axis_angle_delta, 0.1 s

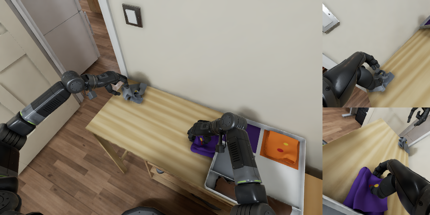R 555 -75 856, 0 -2 -100, -7 100 -2, 33, tips 15 22 124, 24 69 125, 7 69 125, -10 40 66, -21 39 60. L 572 333 992, 29 -20 -94, -88 33 -34, 33, tips 15 -23 124, 24 -71 125, 6 -71 125, -10 -40 66, -21 -39 59. Base. Camera 182 -123 1613, 50 31 -81, 47 -88 -5

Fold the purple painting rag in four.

right position: 0.0 0.0 0.5; rotation: 0.96 0.29 0.00 0.5; gripper: 3.2; thumb: 0.0 0.1 0.1; index: 0.0 0.0 0.0; middle: -0.1 0.1 0.0; ring: 0.0 0.0 -0.1; little: 0.0 0.0 0.0
left position: 0.0 0.0 0.0; gripper: 3.3; thumb: 0.0 0.0 0.0; ring: 0.0 0.0 0.0; little: 0.1 0.0 0.0
base: 0.0 0.0 0.0
